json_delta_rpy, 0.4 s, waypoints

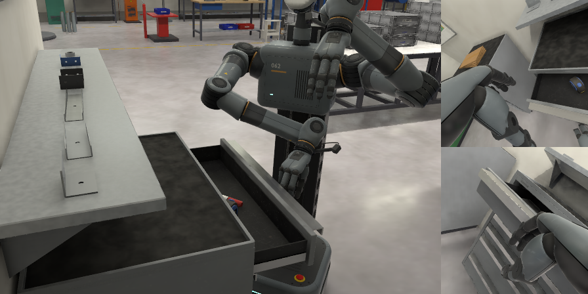R 514 132 877, 26 1 -97, 93 -27 24, 37, tips 17 20 124, 26 74 125, 6 72 124, -13 40 67. L 570 185 1236, 0 0 -100, -100 0 0, 96, tips 17 13 122, 29 -106 123, 6 -107 125, -18 -107 121. Camera 1558 364 1489, -83 -38 -40, -42 91 2

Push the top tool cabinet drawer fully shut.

{"right": {"position": {"x": 63.3, "y": -62.1, "z": -0.6}, "rotation": {"roll": 0.2, "pitch": 0.3, "yaw": -0.1}, "grip": 0.41, "thumb": {"thumb_x": 0.0, "thumb_y": 0.1, "thumb_z": 0.0}, "index": {"index_x": -0.5, "index_y": -0.7, "index_z": -0.1}, "middle": {"middle_x": 0.0, "middle_y": 4.5, "middle_z": 0.0}, "ring": {"ring_x": 0.0, "ring_y": 0.0, "ring_z": 0.1}}, "left": {"position": {"x": 0.5, "y": 0.2, "z": -0.6}}}
